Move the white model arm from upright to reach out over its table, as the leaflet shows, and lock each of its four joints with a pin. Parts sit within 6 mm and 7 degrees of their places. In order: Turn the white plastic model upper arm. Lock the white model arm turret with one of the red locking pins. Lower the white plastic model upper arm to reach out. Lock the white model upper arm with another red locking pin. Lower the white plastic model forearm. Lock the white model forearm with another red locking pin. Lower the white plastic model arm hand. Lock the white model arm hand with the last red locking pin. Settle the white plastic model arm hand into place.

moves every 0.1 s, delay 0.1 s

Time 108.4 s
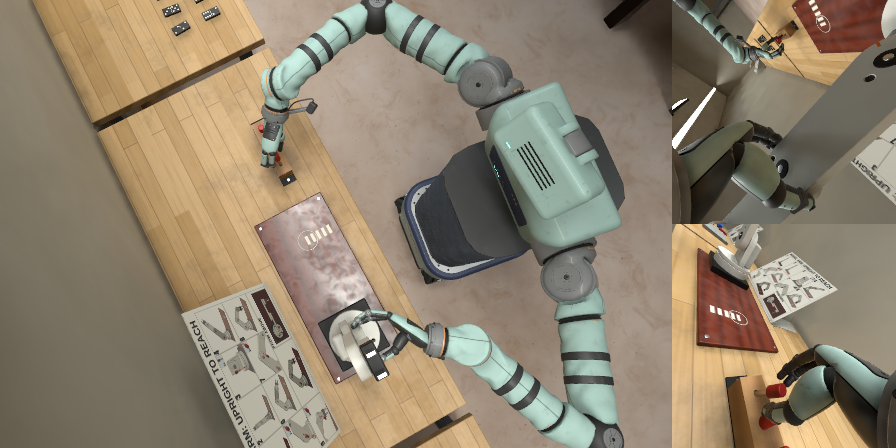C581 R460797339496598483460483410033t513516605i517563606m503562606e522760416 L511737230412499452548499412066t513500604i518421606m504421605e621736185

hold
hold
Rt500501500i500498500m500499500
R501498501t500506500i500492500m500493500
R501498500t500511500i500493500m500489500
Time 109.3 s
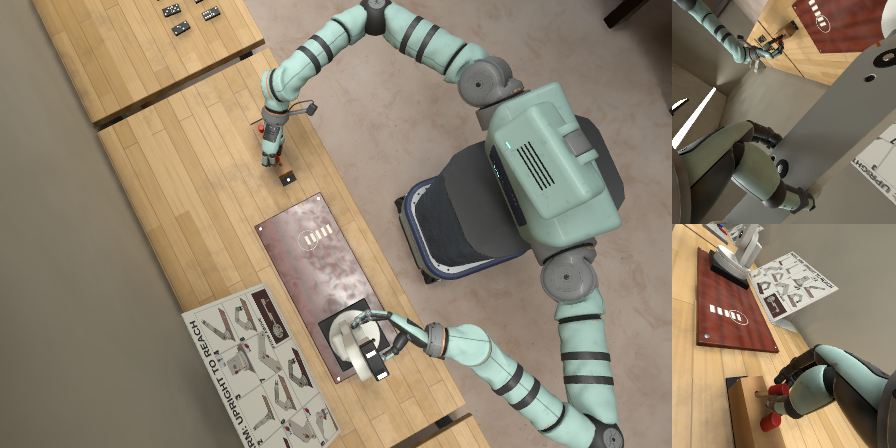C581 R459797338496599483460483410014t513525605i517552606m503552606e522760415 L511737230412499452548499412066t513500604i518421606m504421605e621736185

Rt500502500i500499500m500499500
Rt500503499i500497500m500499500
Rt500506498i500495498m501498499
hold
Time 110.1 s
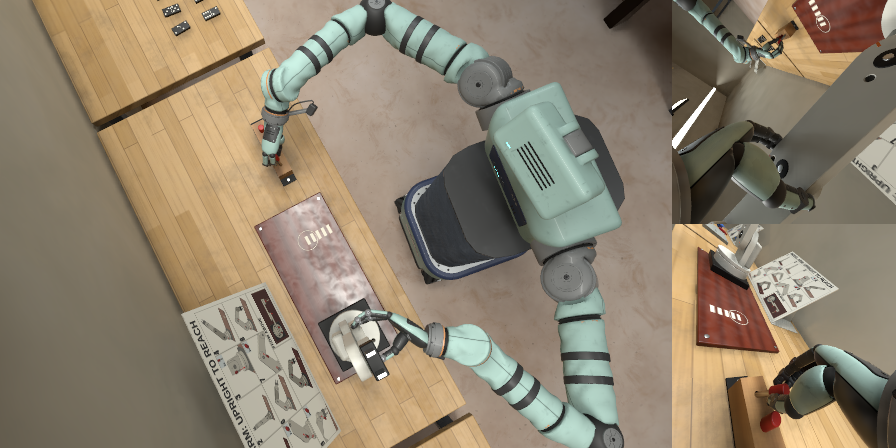C581 R459797338496599483460483410010t513528604i518550605m504550605e522760415 L511737230412499452548499412066t513500604i518421606m504421605e621736185

hold
hold
R501497501t501509498
R501496502t501508498i499494498
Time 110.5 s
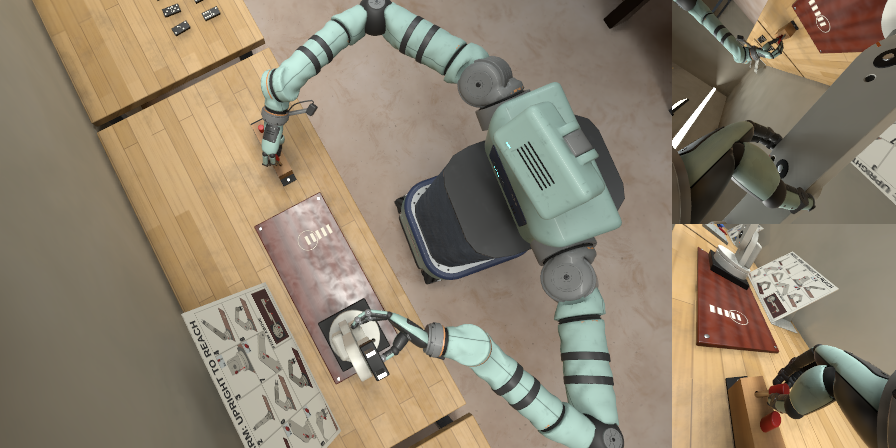C581 R459797338496599483460483410009t513528604i518550605m504550605e522760415 L511737230412499452548499412066t513500604i518421606m504421605e621736185

R500495502
R500495501t501506498i499495498
R500494502t501505499i499496499m500498500
R500493503i500497499
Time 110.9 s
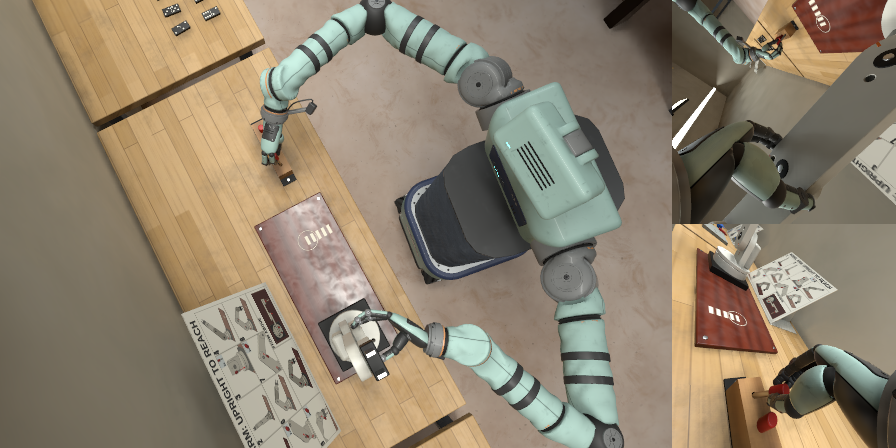C581 R459795339496599483460483410010t513527604i517550605m504550605e522759415 L511737230412499452548499412066t513500604i518421606m504421605e621736185

R500492503t501505499m500499500
R500491503t501504499i500497499
R500491503t501503499i500498499
R500491503t501502499m500500499
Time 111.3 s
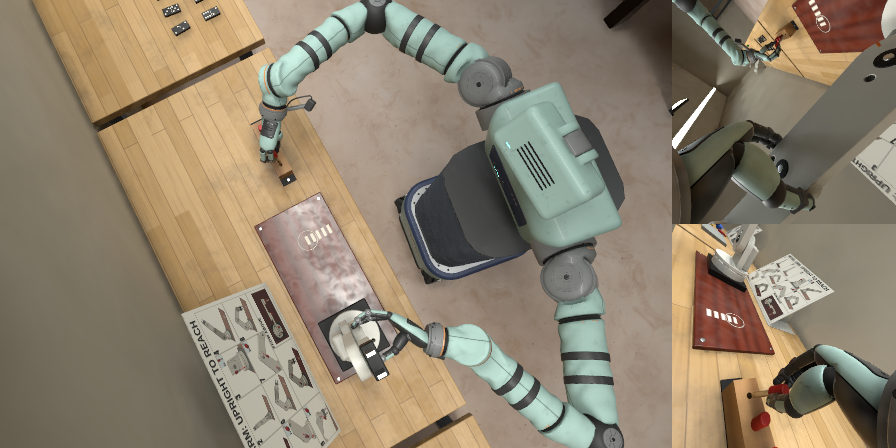C581 R459792339496599483460483410010t513527605i518550605m504550606e522758415 L511737230412499452548499412066t513500604i518421606m504421605e621736185

R500492503i500498500
R499494502
Rt500507499i499495499m500498500
R501498501t500511497i499493497m500497499
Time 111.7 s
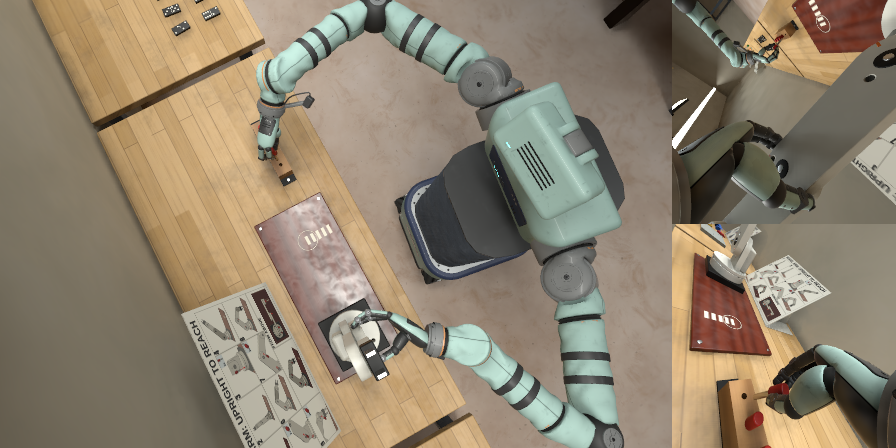C581 R458790340496599483460483410010t514527604i518550606m504550605e522757415 L511737230412499452548499412066t513500604i518421606m504421605e621736185

Rt500510497
Rt500507498i500495498
R502498500t500505499i500496499m500499500
R505496497500499501500t500504499
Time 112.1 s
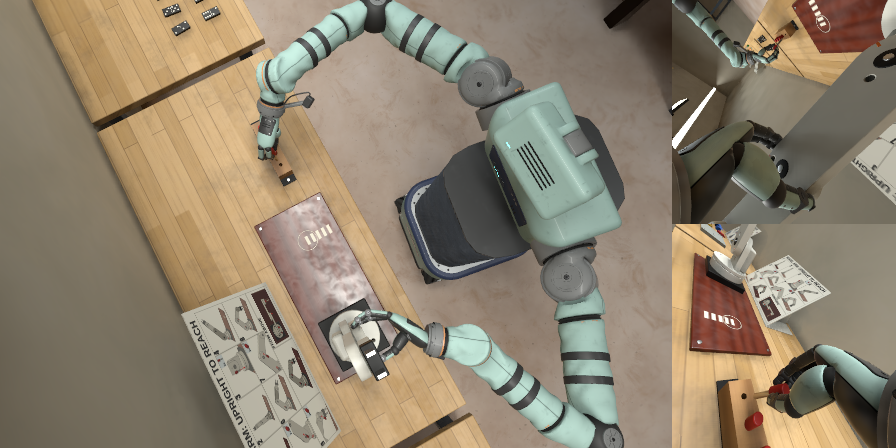C581 R458790340496599483461483410010t513527604i518550605m503550605e522757415 L511737230412499452548499412066t513500604i518421606m504421605e621736185

R508494493500497502500
R511493489501496502500t501504499i499497499
R514492486501495502500t501503499
R517491484501494503500t501502500i500498500
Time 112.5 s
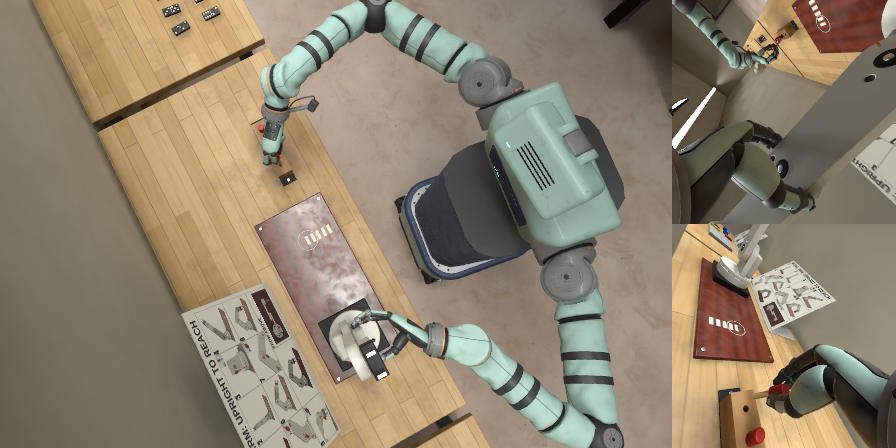C581 R462787335494599484466483407010t513527604i517550605m503550605e521756414 L511737230412499452548499412066t513500604i518421606m504421605e621736185

R519492483501494503500m500499500
R521491481500493503500t500502500
R522489478500493504500i500498499
R523489476501492504500
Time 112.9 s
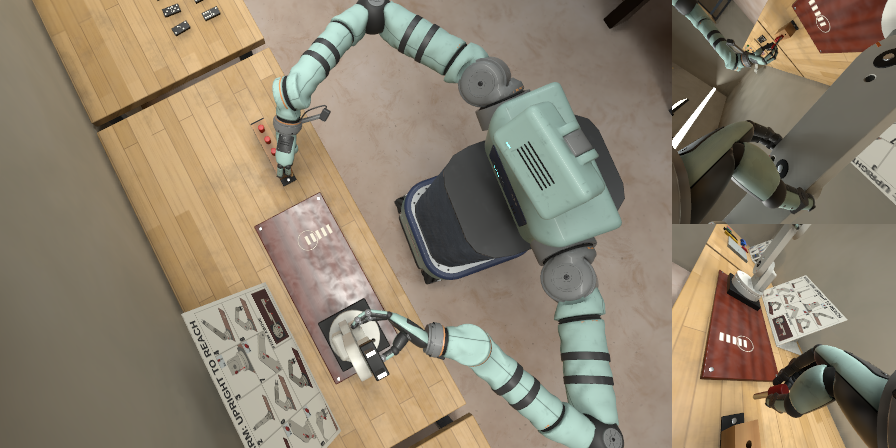C581 R471784326490598485477483404011t514526605i518550606m503550606e520755413 L511737230412499452548499412066t513500604i518421606m504421605e621736185

R523489475501492503500i500499499e492495488
R524490474501492504500
R526492472501491504500
R526494471501491504500
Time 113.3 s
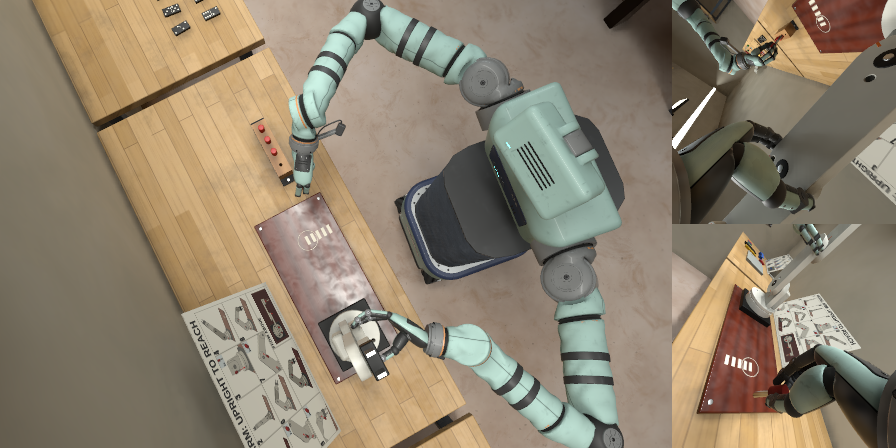C581 R481780313486598486490484402011t514526605i518550605m503550606e516753407 L511737230412499452548499412066t513500604i518421606m504421605e621736185

R525495469501491504500
R526496468501491504500
R528496468501491505500
R528496469501491505500t499502499
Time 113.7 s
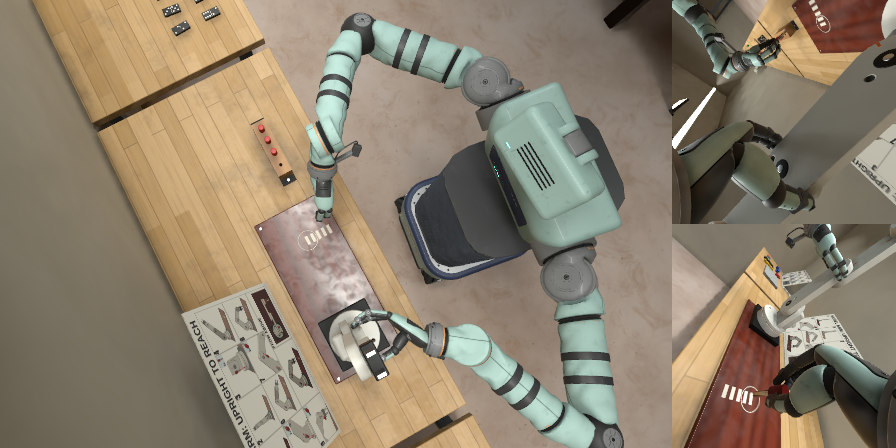C581 R493779297480597486507487401011t514526605i518550605m503550606e511754396 L511737230412499452548499412066t513499604i518421606m503421605e621736185

R527496469501491504500
R526497469501491504500
R526498469501492504500
R525498470501492504500
